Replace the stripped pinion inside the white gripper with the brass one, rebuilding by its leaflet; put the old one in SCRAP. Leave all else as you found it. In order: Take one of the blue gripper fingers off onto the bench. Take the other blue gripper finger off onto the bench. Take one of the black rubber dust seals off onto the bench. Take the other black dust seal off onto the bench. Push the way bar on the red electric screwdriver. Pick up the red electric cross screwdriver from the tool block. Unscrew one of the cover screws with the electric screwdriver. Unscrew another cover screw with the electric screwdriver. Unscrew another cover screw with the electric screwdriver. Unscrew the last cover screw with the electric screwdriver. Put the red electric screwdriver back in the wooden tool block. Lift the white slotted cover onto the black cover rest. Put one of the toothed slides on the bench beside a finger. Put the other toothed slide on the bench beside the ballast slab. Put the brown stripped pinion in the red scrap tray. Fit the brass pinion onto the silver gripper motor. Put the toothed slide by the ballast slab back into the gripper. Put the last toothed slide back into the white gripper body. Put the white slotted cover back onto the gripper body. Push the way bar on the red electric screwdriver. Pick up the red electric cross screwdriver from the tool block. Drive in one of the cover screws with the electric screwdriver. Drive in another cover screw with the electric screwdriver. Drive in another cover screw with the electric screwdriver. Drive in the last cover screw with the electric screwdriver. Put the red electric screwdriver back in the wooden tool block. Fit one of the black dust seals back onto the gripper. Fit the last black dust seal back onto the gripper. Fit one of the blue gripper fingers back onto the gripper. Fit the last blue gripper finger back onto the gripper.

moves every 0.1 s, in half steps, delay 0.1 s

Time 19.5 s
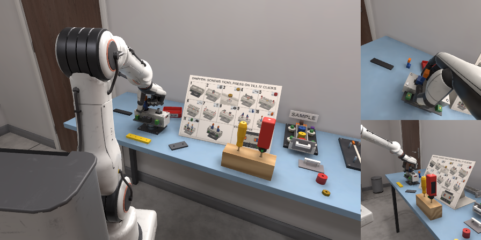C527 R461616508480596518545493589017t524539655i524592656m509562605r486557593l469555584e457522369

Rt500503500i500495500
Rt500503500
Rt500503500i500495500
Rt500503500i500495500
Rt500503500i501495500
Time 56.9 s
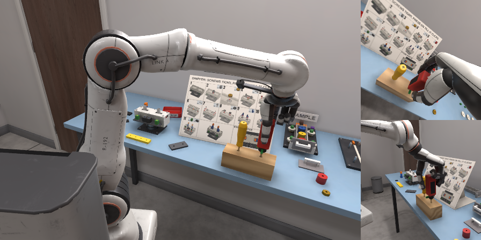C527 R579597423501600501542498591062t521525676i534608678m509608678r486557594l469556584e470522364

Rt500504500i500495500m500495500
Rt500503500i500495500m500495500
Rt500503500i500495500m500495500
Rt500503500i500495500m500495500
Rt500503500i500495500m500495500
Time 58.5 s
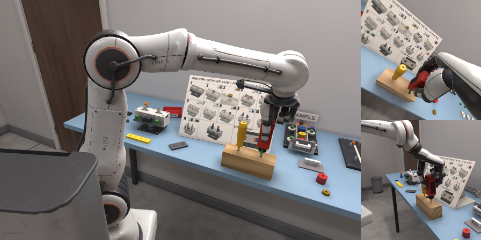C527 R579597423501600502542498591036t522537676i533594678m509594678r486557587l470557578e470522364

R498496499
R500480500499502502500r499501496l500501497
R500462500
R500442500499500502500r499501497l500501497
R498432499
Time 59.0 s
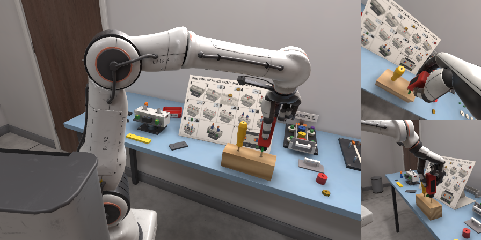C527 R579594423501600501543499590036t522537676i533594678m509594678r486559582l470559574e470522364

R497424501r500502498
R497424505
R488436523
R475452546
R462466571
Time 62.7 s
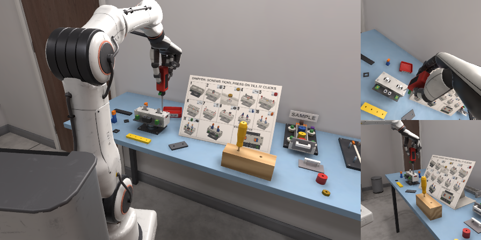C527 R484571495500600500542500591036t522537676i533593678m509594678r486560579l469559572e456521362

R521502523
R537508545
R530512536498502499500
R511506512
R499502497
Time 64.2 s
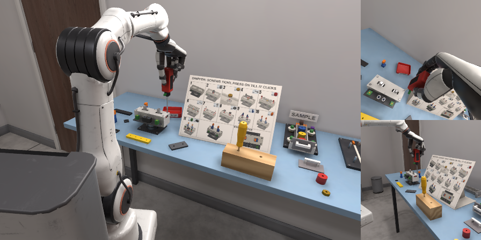C527 R489575501501600500543499590036t522537676i533593678m509593678r486560579l469559572e458521369

hold
hold
R500524500
R500522500
hold
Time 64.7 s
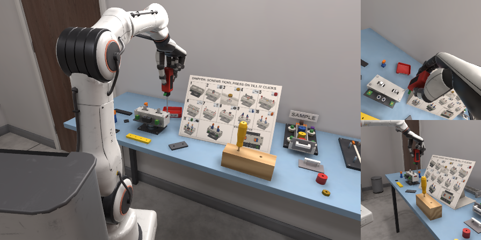C527 R489574501501600500543499590036t522537676i533593678m509593678r486560579l469559572e458521369

hold
hold
hold
R500522500
hold
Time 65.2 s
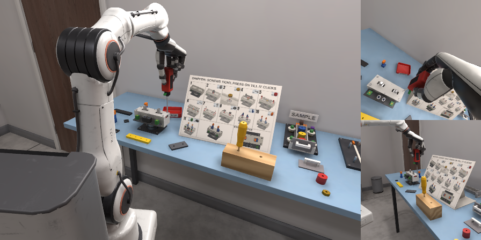C527 R489574501501600500543499590036t522537676i533593678m509593678r486560579l469559572e458522369

hold
hold
hold
R501522498
hold
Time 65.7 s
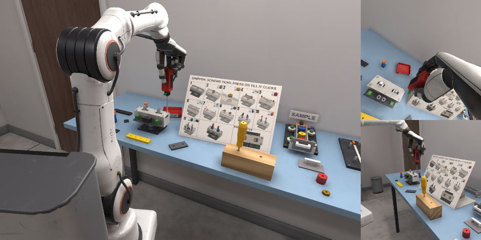C527 R489574501501600500543499590036t522537676i533593678m509593678r486560579l469559572e458522369

R500522500
hold
hold
hold
hold
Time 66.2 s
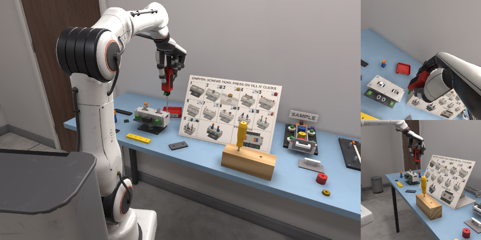C527 R489574501501600500543499590036t522537676i533593678m509593678r486560579l469559572e458522369

hold
hold
R500512500
R500504500
R501494498
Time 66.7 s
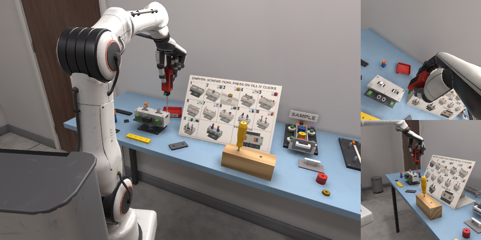C527 R489574501501600499543500590036t522537676i533593678m509593678r486560579l469559572e458522369

R501486498
R501484498
hold
hold
hold
R491492487
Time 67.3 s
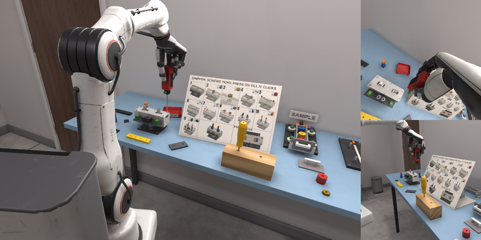C527 R489572501501600499543500590036t522537676i533593678m509593678r486560579l469559572e458522369

R483488475
R477490469
R477498469
R489500481
R497498493
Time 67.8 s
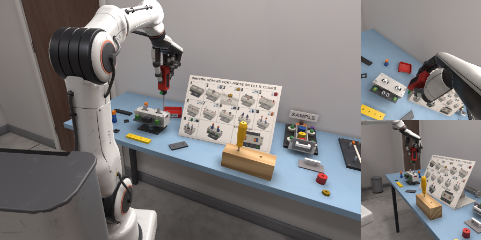C527 R484571496501600500543500590036t522537676i533593678m509593678r486560579l469559572e457521363

hold
hold
R502502485500498500500
R505508474
R503508481500498500500
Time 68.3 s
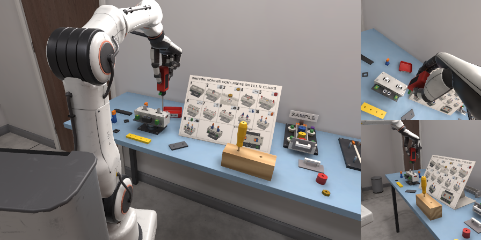C527 R484572493501600499542500591036t522537676i533593678m509593678r486560579l469559572e456521360

R502506494
R501506498
R501504498
R501506498
R501510498
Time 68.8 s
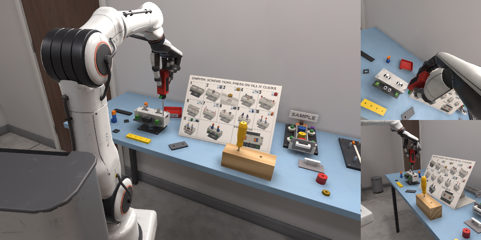C527 R484574492501600499541500591036t522537676i533593678m509593678r486560579l469559572e456521359

R499516497
R499524497
R500526500
hold
hold
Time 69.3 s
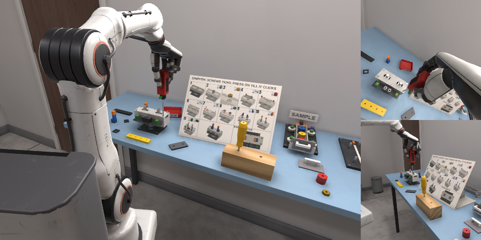C527 R484575492502600500541499591036t522537676i533593678m509593678r486560579l469559572e456521359

hold
R501526498
hold
hold
R500526500
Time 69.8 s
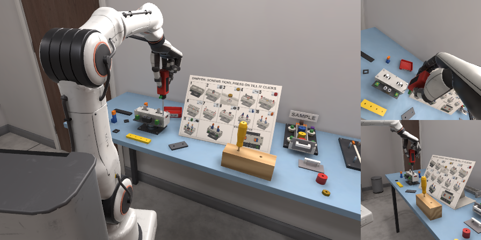C527 R484574492501600500541499591036t522537676i533593678m509593678r486560579l469559572e456521359

R500524500
hold
hold
R500524500
hold
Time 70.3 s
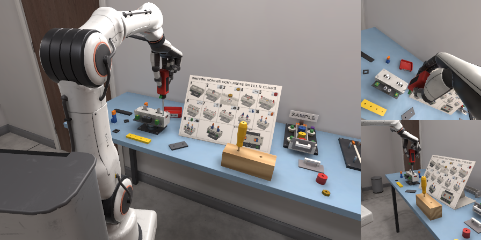C527 R484574492501600500541499591036t522537676i533593678m509593678r486560579l469559572e456521359

hold
R501524498
hold
hold
R500524500
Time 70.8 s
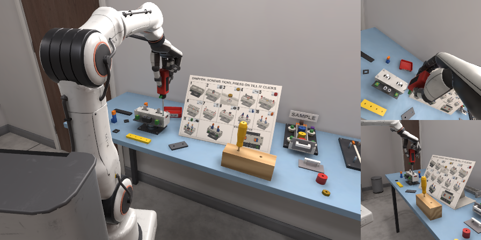C527 R484574492501600500541499591036t522537676i533593678m509593678r486560579l469559572e456521359

hold
hold
hold
R501522498
hold
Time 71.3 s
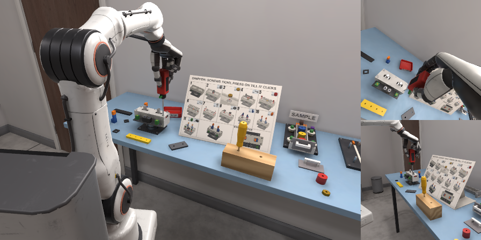C527 R484574492501600500541499591036t522537676i533593678m509593678r486560579l469559572e456521359

R500522500
R500522500
hold
hold
hold
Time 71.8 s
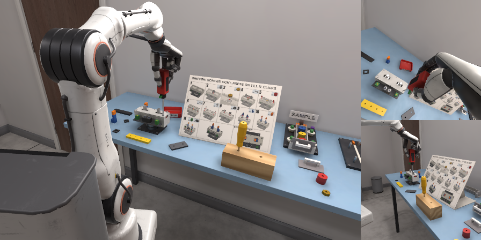C527 R484574492501600500541499591036t522537676i533593678m509593678r486560579l469559572e456521359

hold
hold
R500512500
R500502500
R501494498
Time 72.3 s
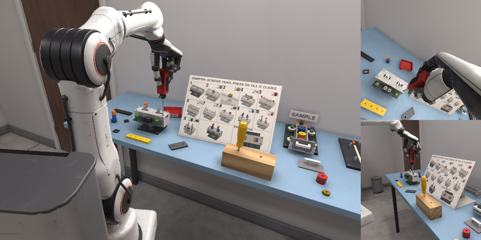C527 R484574492501600500541500591036t522537676i533593678m509593678r486560579l469559572e456521359

R501486498
R501484498
hold
hold
hold
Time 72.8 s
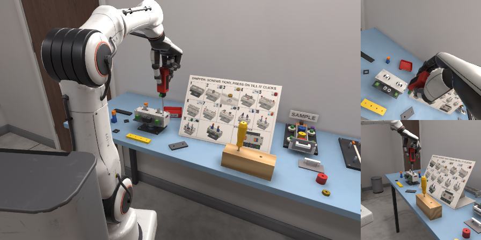C527 R484572492501600499541500591036t522537676i533593678m509593678r486560579l469559572e456521359

R491480504
R476464511
R452464524
R430476536
R415488543
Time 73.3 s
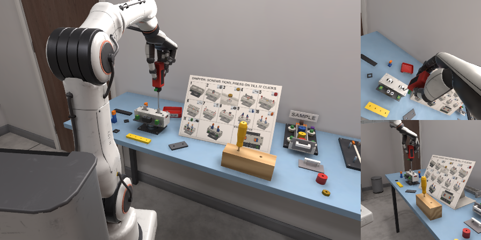C527 R477566496501600499542500591036t522537676i533593678m509593678r486560579l469559572e456521362

R413500547
R417510544
R419518541
R437522531
R458522521
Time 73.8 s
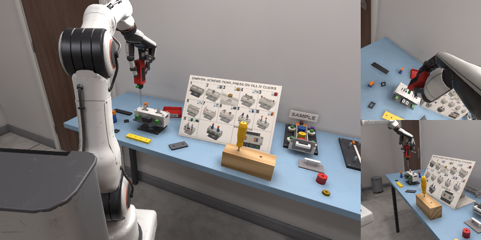C527 R455568508502600499542500591036t522537676i533593678m509593678r486560579l469559572e455522375

R481512507
hold
hold
hold
hold
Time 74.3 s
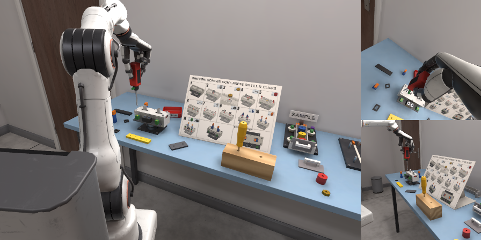C527 R451571510502600499542500591036t522537676i533593678m509593678r486560579l469559572e454523377

hold
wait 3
R503502488499496502500
R503506481499494502500
R502506485
R500504493
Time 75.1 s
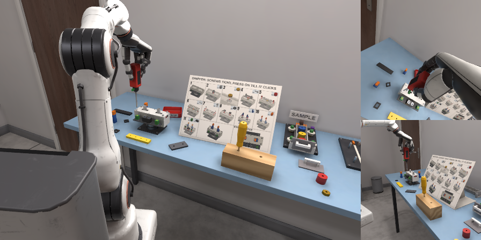C527 R451572508501600499539501592036t522537676i533593678m509593678r486560579l469559572e454522375

R499504497
R501504498
R501506498
R501508498
R501512498
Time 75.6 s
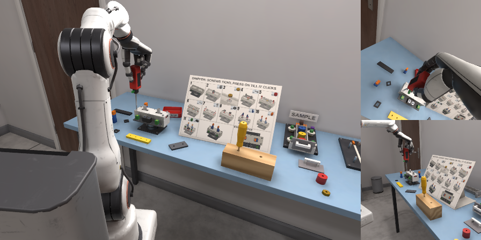C527 R451575508501600499539501592036t522537676i533593678m509593678r486560579l469559572e454522374

R501520498
R501522498
hold
hold
hold
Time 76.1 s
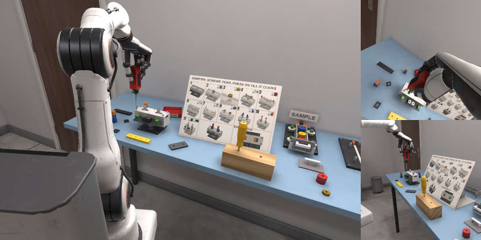C527 R451575508501600500539500592036t522537676i533593678m509593678r486560579l469559572e454522374

hold
hold
hold
hold
R501520498
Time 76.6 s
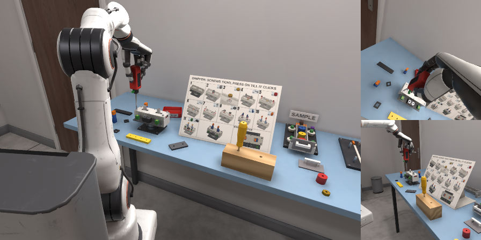C527 R451575508501600500539500592036t522537676i533593678m509593678r486560579l469559572e454522374

hold
hold
R498520499
hold
hold
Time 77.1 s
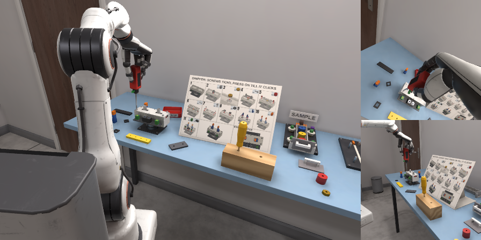C527 R451574508501600500539500592036t522537676i533593678m509593678r486560579l469559572e454522374

R501520498
hold
hold
hold
R500520500
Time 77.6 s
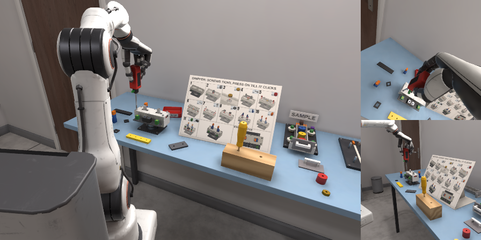C527 R451574508501600500539500592036t522537676i533593678m509593678r486560579l469559572e454522374

hold
hold
R501520498
hold
hold
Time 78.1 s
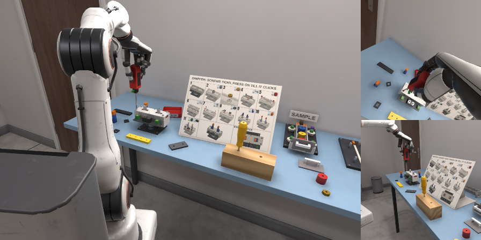C527 R451574508501600500539500592036t522537676i533593678m509593678r486560579l469559572e454522374

hold
hold
hold
R500510500
R500502500
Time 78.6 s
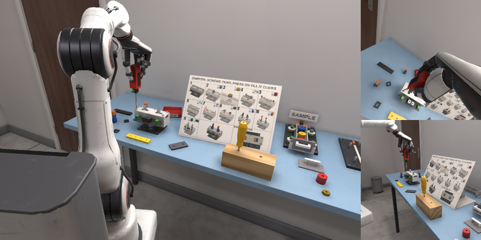C527 R451574508501600500539500592036t522537676i533593678m509593678r486560579l469559572e454522374

R501492498
R501484498
R501484498
hold
hold
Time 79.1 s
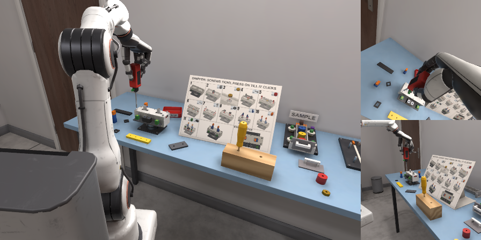C527 R451572508501600499539501592036t522537676i533593678m509593678r486560579l469559572e454522375

R505492508
R508490517
R507492512
hold
hold
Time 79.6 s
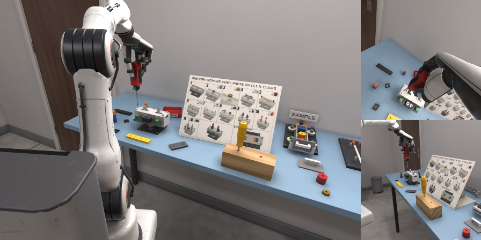C527 R452571511501600498539501592036t522537676i533593678m509593678r486560579l469559572e454523378

hold
hold
R513502525
R524506548501502498500
R520512539
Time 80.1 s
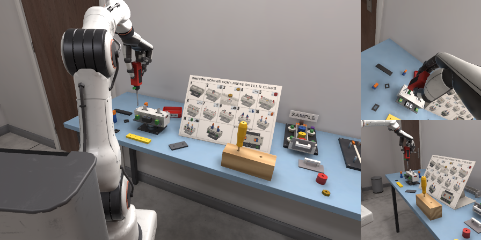C527 R453571513501600499539500592036t522537676i533593678m509593678r486560579l469559572e454523379

R507508512500502500500
R500502496
R500502496
R501506498
R501508498
